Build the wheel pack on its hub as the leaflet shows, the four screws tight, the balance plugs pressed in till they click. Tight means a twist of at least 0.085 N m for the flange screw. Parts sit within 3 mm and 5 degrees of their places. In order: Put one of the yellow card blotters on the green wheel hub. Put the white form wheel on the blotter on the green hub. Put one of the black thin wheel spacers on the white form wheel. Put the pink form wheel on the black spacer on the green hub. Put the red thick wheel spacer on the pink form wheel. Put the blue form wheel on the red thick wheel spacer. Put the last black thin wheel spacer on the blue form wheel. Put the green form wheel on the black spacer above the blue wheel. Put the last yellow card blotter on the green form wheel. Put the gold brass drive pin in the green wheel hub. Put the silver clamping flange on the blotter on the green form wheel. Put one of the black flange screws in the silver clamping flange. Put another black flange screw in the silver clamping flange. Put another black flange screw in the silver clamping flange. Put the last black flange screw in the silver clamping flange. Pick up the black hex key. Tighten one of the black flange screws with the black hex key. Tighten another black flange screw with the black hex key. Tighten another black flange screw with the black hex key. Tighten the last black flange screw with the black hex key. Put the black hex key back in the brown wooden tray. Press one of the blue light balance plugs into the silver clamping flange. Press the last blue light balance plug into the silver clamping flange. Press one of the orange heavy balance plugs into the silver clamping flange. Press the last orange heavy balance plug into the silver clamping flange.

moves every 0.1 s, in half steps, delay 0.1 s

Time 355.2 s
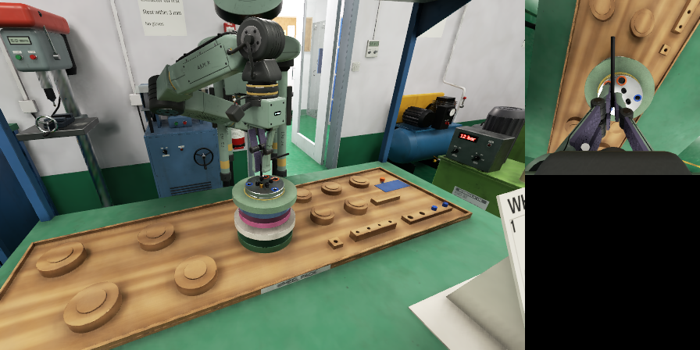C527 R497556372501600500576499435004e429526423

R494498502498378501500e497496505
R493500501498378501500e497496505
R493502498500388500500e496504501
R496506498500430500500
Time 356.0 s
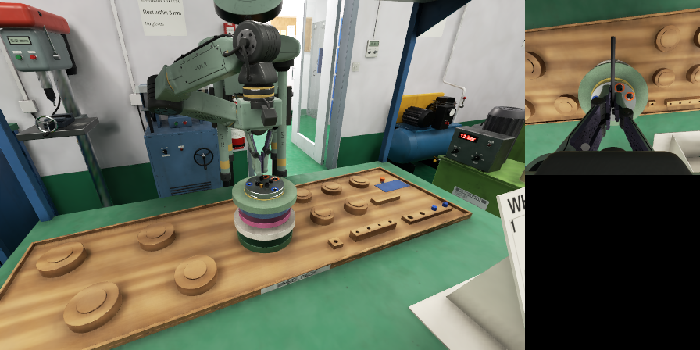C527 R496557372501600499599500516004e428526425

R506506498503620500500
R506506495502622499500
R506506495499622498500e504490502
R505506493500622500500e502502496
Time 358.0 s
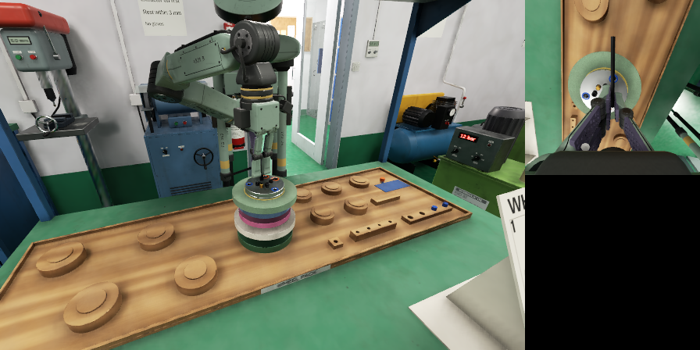C527 R495557370501600499456501590004e429518429

R497508505501614502500
R498508504501574502500
R498508501501530502500
hold
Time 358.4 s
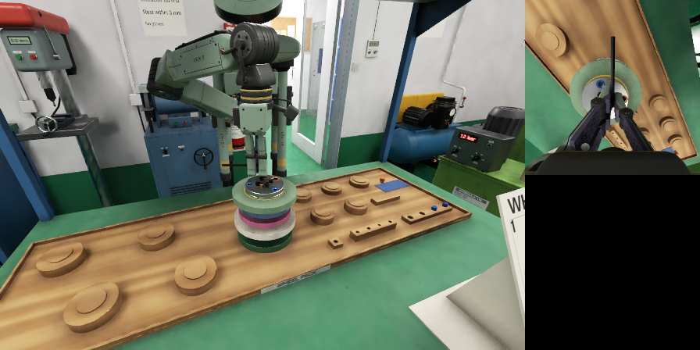C527 R494558371500600500519501598004e429516431

hold
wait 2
R500492500
R499486498500492500500
R500488497500450500500
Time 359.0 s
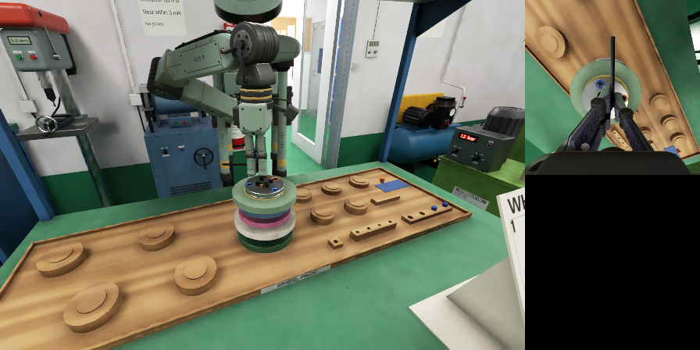C527 R494557371500600500520500598004e429515431

R500494494500406500500e499534477
R503500492500382500500
R503500492498380501500e504542470
R505500493498378501500e505540472
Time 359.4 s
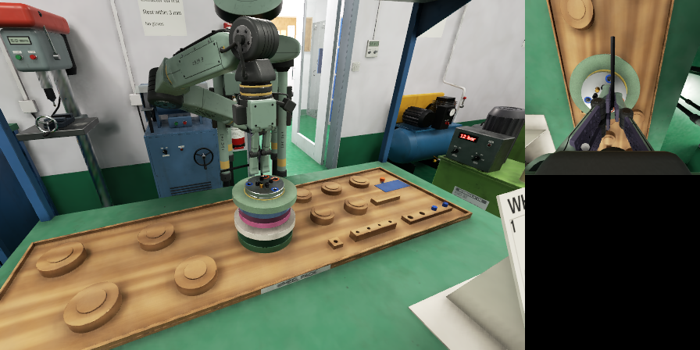C527 R494556370500600500464500593004e429522427

R506500495498380501500e508512485
R507502496501376502500e508506491
R507500499501380502500e506494498
R507500499500376500500e503504495
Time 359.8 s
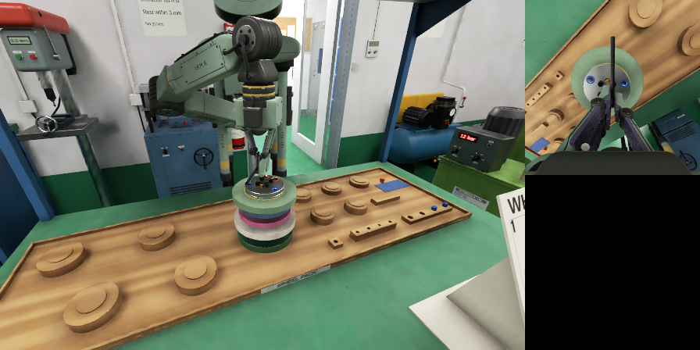C527 R496556369500600500402500519004e430526423

R506498500497378500500e501494502
R505502503500378500500e502502499
R507500505500380500500e501496502
R505502506500376500500e500506497
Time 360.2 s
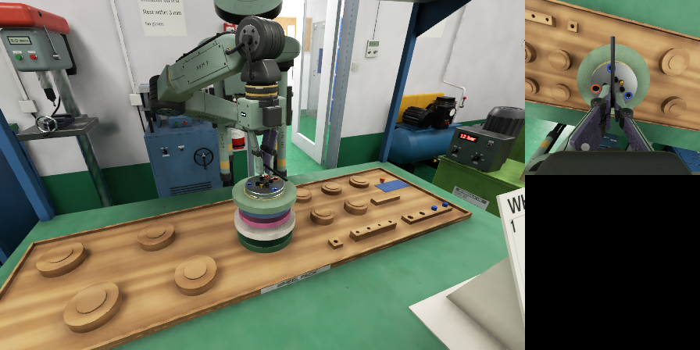C527 R497556370500600500424500436004e430526423

R502500506498378501500e498494504
R501502507498376501500e497500503
R499500508500378500500e497496505
R499500508500378500500e496506501
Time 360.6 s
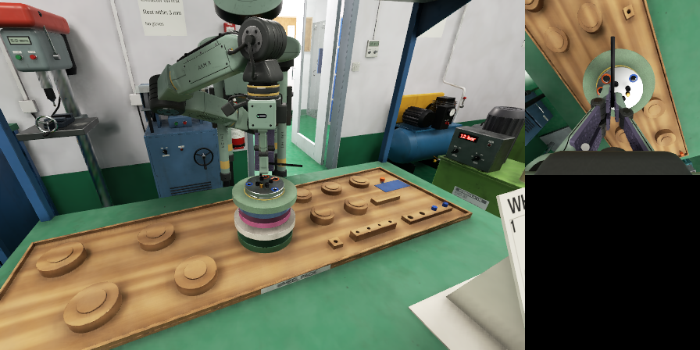C527 R497556371500600499503499400004e430526423

R497500508500378500500e495498504
R495502507500378500500e495494507
R494500505500378500500e494500505
R494500502500380500500e496506501
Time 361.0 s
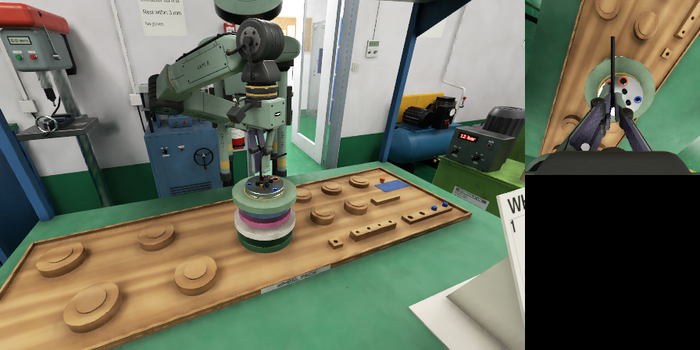C527 R497556372500600500580500440004e429526424

R493500501498380501500e496504501
R493500501498378501500e497496505
R494500500500386500500e497500503
R496506498500428500500
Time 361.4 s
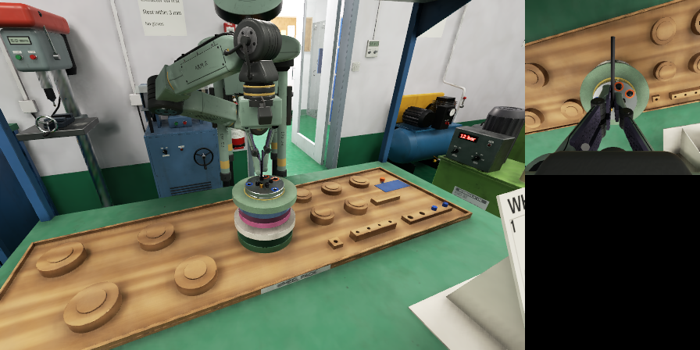C527 R495556372500600500597500524004e428526425

R500510500500482500500
R504510502500544500500e499486508
R506506500500594500500e504464517
R507506499500616500500
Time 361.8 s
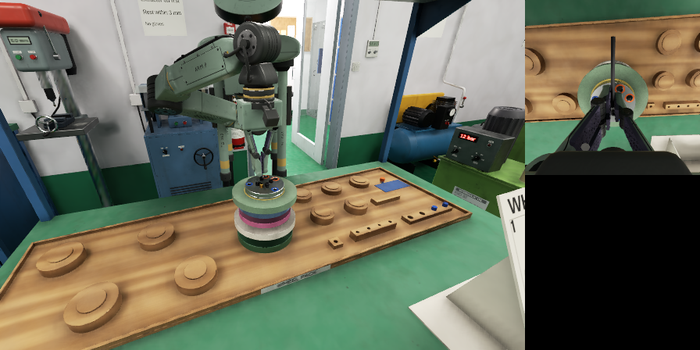C527 R496558373500600500597500522004e428526425

R507504496500624500500
R506504495502624499500
R505502493500624500500e505486503
R503500492500622500500e505496496
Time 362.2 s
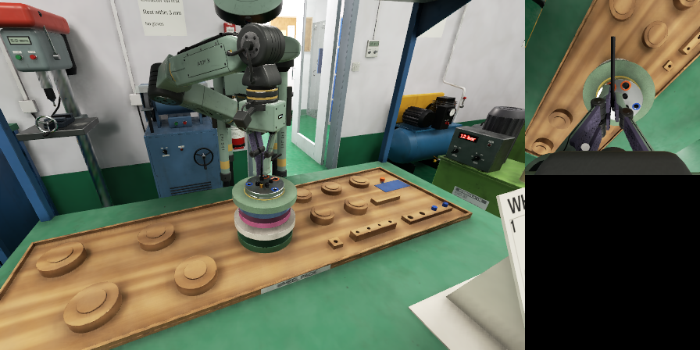C527 R497558372501600500579500438004e429519428

R503500492500624500500e505498496
R501500492500624500500e502504496
R499500493498624501500
R496500493498622501500e502500499
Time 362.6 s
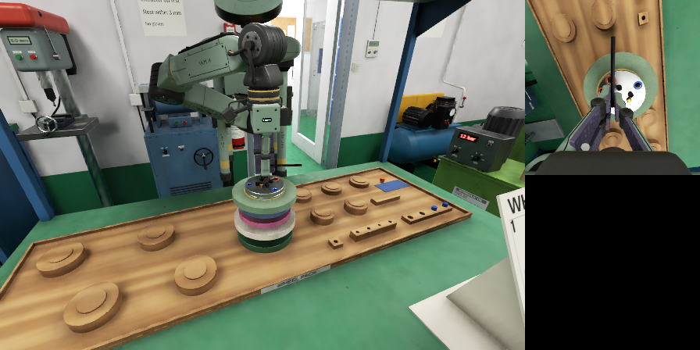C527 R498558371501600500501500400004e430519427

R495500494500622500500e500504497
R493500495500624500500e500504497
R493500495500622500500e500494503
R492500497501622502500e500496503
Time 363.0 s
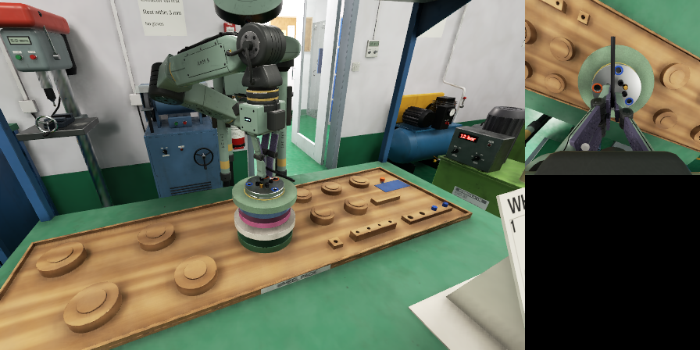C527 R497558369501600499422500437004e430518427

R492500499502622499500e498502501
R491500502500622500500e497498505
R491500502500624500500e496504501
R493500504501622502500e497498503
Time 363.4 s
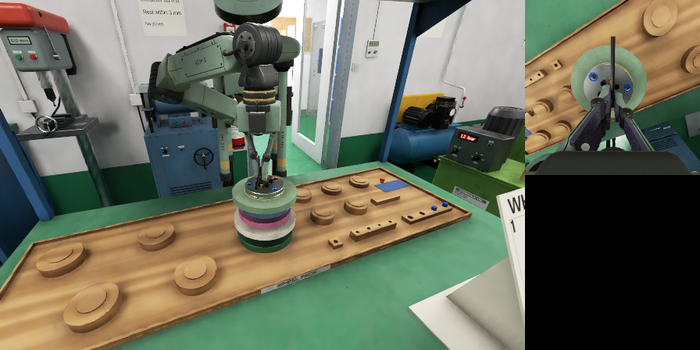C527 R496558369500600499402501521004e430518428

R494500505502622499500e497502503
R495500507502620499500e495498507
R498500507502622499500e496504501
R500502506500620500500e497496505
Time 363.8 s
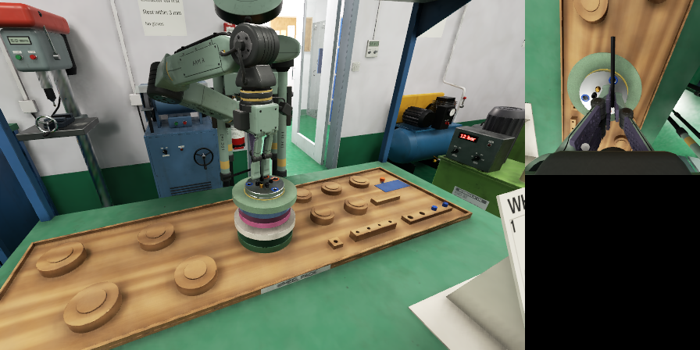C527 R494558370500600499456501590004e429518429

R501502507500612500500
R501502504500572500500
hold
hold
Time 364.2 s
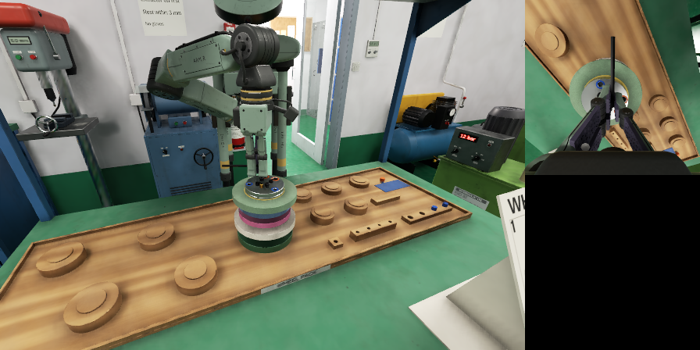C527 R494558371500600499519501598004e429516431

hold
R502492499500500500500
R502486499502492499500
R502486496499452498500
R499496493500406500500e497534479
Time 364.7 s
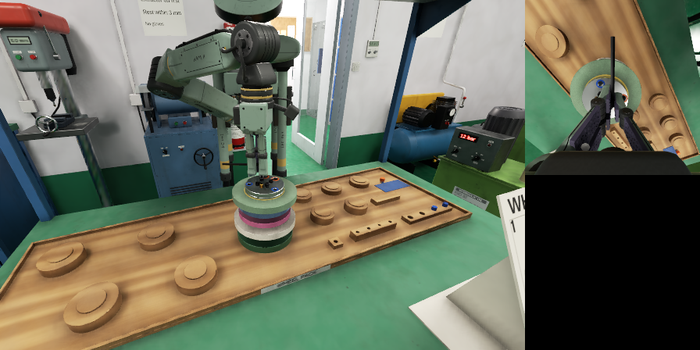C527 R495557371500600500517500598004e429515431

R501500492500382500500
R502500493500380500500e502542472
R503500495498378501500
R505500496498378501500e505512488
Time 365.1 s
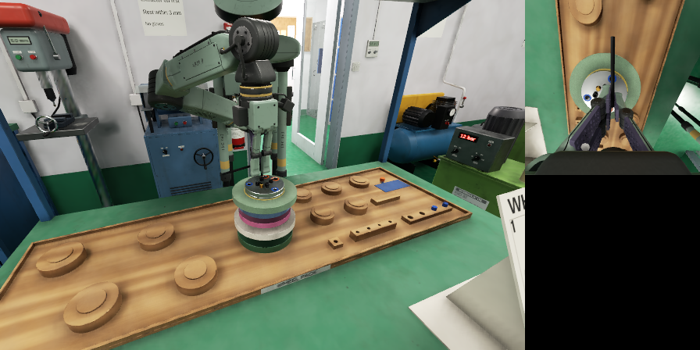C527 R495556370501600500444501583004e429524425

R506502498498380501500e505504493
R506500500498380501500e504494499
R506502500500378500500e505504493
R507500502500378500500e504494499
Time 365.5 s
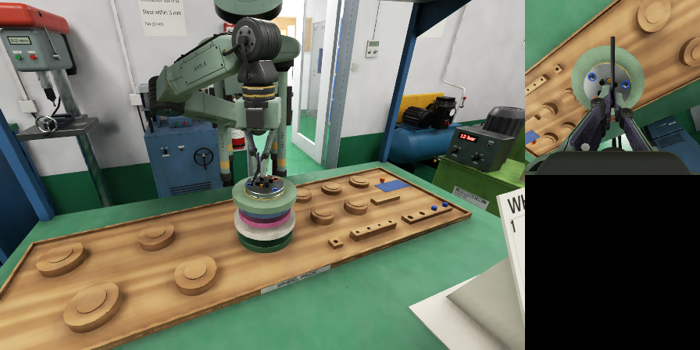C527 R496556369501600499400501507004e430526423

R508500503500376500500e503504495
R507500505498380501500e503496500
R507500505498378501500e502504496
R504500505498378501500e500496503
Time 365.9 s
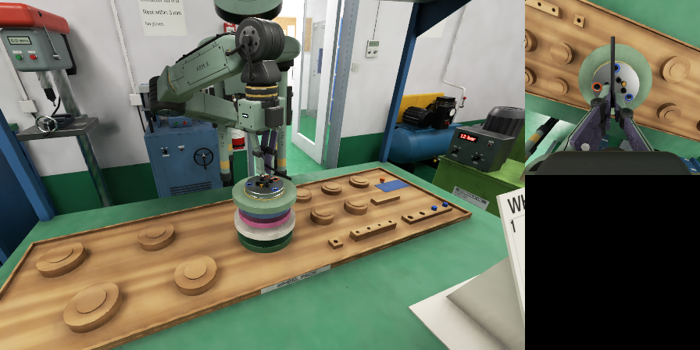C527 R497556370501600500431500427004e430526423

R502500506500378500500e499504498
R499500508500380500500e497496505
R498500507500376500500e495502504
R495500507500378500500e495496507
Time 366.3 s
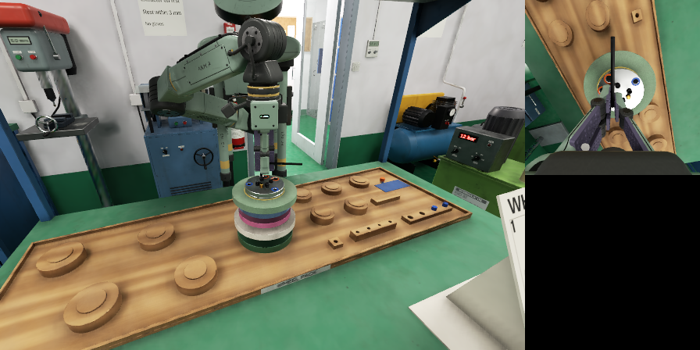C527 R498556371501600500514500401004e430526423

R495500507500378500500e496506501
R494500505500378500500e494500505
R494500502500376500500e494500505
R494500502498376501500e495498504
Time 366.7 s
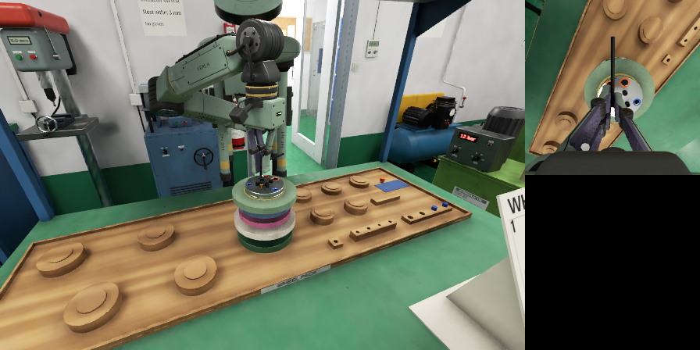C527 R497557372501600500586500449004e429526424

R493500501498380501500e495502504
R492502499500386500500e495502504
R496506498500430500500
R499512498500480500500
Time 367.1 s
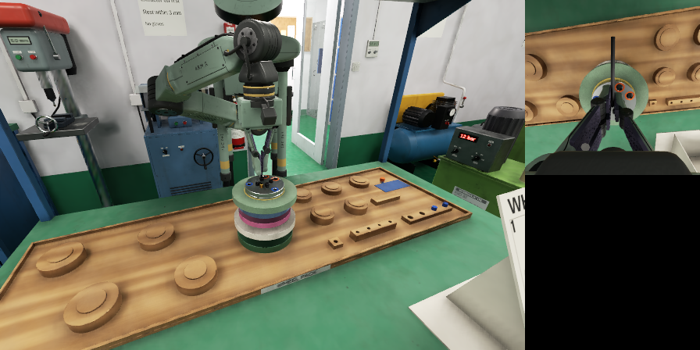C527 R495557372500600500594500533004e428527425

R503510500500544500500e499486508
R504506502500594500500e502466517
R506506500502618499500
R507506499502624499500
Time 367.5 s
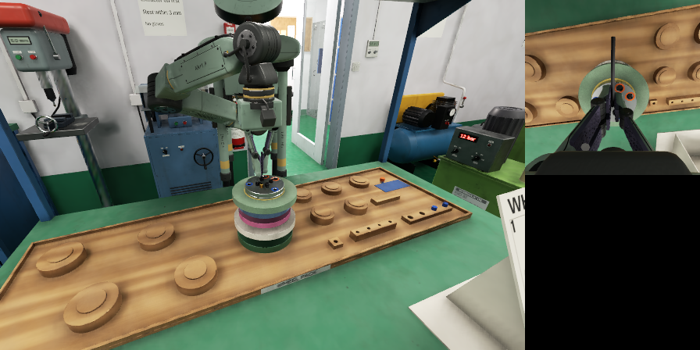C527 R496557372500600499599500512004e428524426

R506506498503626500500
R506506495503626500500e508482503
R505506493500624500500e506496498
R503506492500624500500e503500497
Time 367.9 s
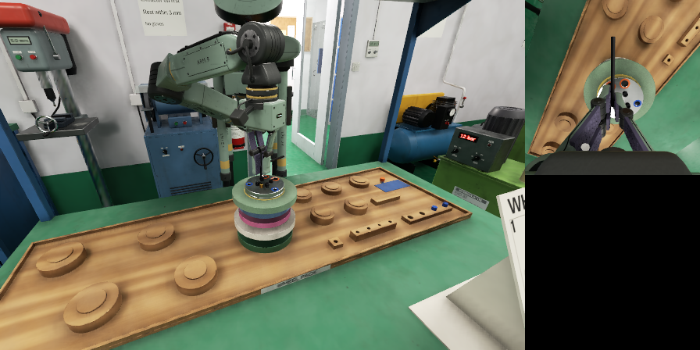C527 R497557372500600500572500430004e429518428

R501506492500626500500e502504496
R499506490502626499500
R498506491500624500500e500504497
R495506491500626500500e499506498
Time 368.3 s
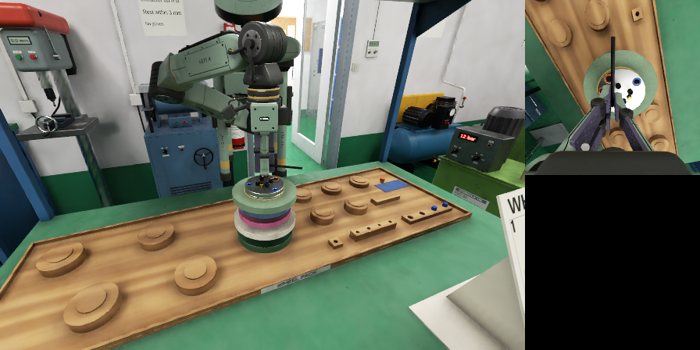C527 R497557371500600500491500400004e431517428

R495508491500624500500e499506498
R493508492500624500500e496506498
R493508495500624500500e496502501
R492508497500626500500e493508501
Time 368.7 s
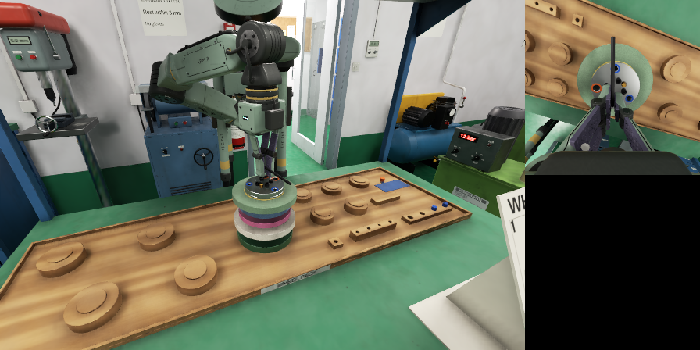C527 R497557370500600500416500445004e431518427

R490508498500622500500e495498507
R492508499500624500500e494500505
R493508501500624500500e494498508
R494506502500622500500e494504505
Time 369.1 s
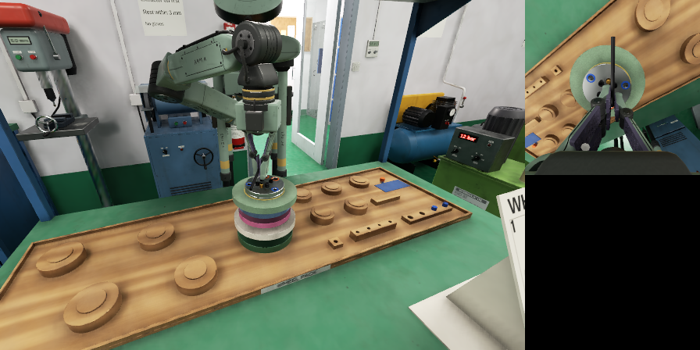C527 R495558369500600500405501532004e430518428

R495506504500624500500e495500507
R497506505500626500500e493504504
R498506507500624500500e494498505
R500506506500616500500
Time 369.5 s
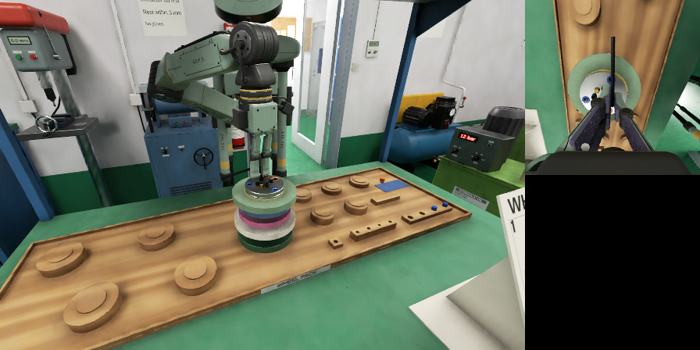C527 R494558370500600499465501594004e429518429

R501504504502572499500
hold
R502502499500506500500
hold
